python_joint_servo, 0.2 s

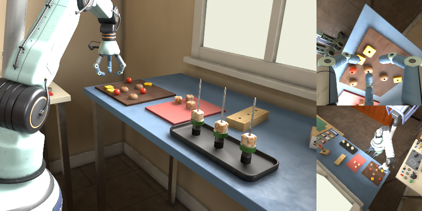R joints -65 32 73 -11 70 45, 249 519 74, 0 -1 -100, 92 39 0, 49, tips 0 -33 134, 29 16 133, -28 16 133. Torso joints 144. Base. Camera 108 -740 405, 26 90 -35, 96 -27 3
arm.servo_j([-1.135, 0.565, 1.281, -0.199, 1.225, 0.792])
arm.gripper.move(0.049)
arm.move_thumb(0.000, -0.033, 0.134)
arm.move_index(0.029, 0.016, 0.133)
arm.move_middle(-0.028, 0.016, 0.133)
torso.move(0.144)
base.move(0.000, 0.000, 0.000)

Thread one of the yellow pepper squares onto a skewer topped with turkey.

arm.servo_j([-1.140, 0.574, 1.272, -0.196, 1.221, 0.795])
arm.move_thumb(0.000, -0.032, 0.134)
arm.move_index(0.029, 0.016, 0.134)
